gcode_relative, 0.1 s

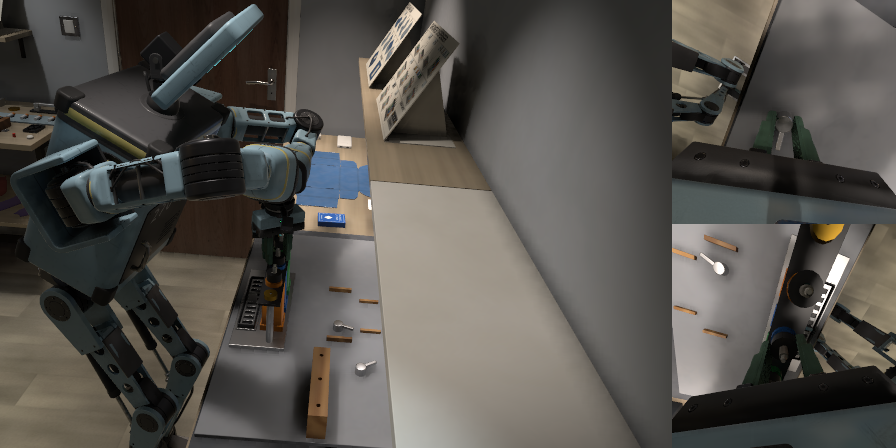R 388 -33 166, 1 0 -100, -74 -67 -1, 34. L 300 191 27, -6 11 -99, 92 40 -1, 23. Base. Camera 692 -1065 831, -15 87 -47, 97 21 8

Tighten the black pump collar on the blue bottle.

T1 G91 G1 X0.0 Y0.0 Z0.0 A0.0 B0.0 C-1.3 S24.5
T2 G91 G1 X0.0 Y0.0 Z0.0 A0.0 B0.0 C0.0 S0.0
